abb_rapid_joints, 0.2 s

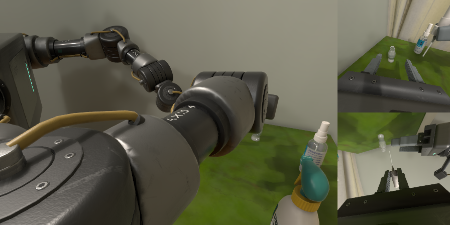R joints 110 68 -107 106 -21 6 96, 646 -320 755, 71 60 -36, -64 76 0, 20. L joints 99 -18 -111 68 -26 -44 -51, 676 -250 671, 84 -46 -28, -50 -86 -10, 65. Torso joints 320. Camera 263 -685 964, 37 82 -44, 91 -41 1
T_ROB_R: MoveAbsJ [110.3,67.7,-107.1,105.7,-20.6,5.8,96.1], vmax, fine, tool0;
T_ROB_R: g_MoveTo 20.3;
T_ROB_L: MoveAbsJ [98.9,-18.1,-111.5,67.6,-25.7,-44.2,-50.5], vmax, fine, tool0;
T_ROB_L: g_MoveTo 64.7;
Set_torso [319.6];

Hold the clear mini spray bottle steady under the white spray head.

T_ROB_R: MoveAbsJ [110.4,67.7,-107.0,105.7,-20.7,5.8,96.2], vmax, fine, tool0;
T_ROB_R: g_MoveTo 16.5;
T_ROB_L: MoveAbsJ [97.3,-18.8,-113.5,63.3,-20.5,-41.9,-51.1], vmax, fine, tool0;
